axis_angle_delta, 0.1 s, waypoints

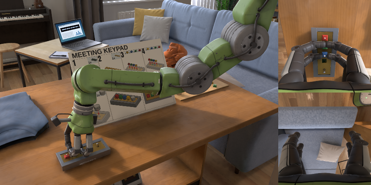R 387 -735 207, 0 0 -100, 0 100 0, 126, tips 18 -74 147, 18 74 147, -18 74 147, -18 -74 147. L 286 669 27, 1 25 -97, 100 -2 1, 0, tips 18 7 130, 18 -4 129, -18 -13 130, -18 13 130. Base. Camera -363 841 574, 75 -48 -46, -53 -85 1

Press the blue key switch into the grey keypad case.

right position: 0.0 0.1 0.1; rotation: -0.95 -0.30 -0.01 0.1
left position: -0.1 -0.2 -0.8; rotation: 0.57 -0.63 0.52 0.3; gripper: 0.1; thumb: 0.0 -0.5 -0.3; index: 0.0 0.8 -0.5; middle: 0.0 1.1 -0.5; ring: 0.0 -1.1 -0.5
base: 0.0 0.0 0.0
